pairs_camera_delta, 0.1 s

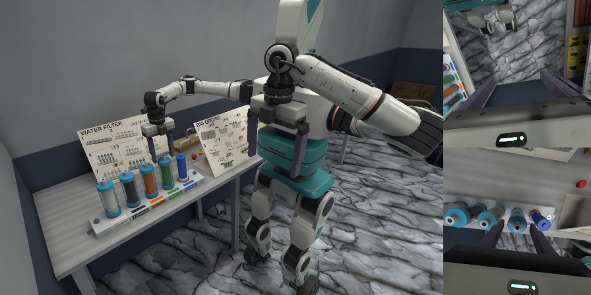R -257 41 1025, 3 88 48, 76 -33 56, 72. L 133 36 616, 2 88 48, 66 34 -67, 128. Base. Camera 1516, -2 -88 -48

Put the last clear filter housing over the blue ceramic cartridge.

R: position x=+0 y=-7 z=-4 rotation rx=-0.2 ry=-7.9 rz=-4.3 | L: position x=+0 y=+0 z=+0 | base forward=+0 left=+0 turn_left=+0.0
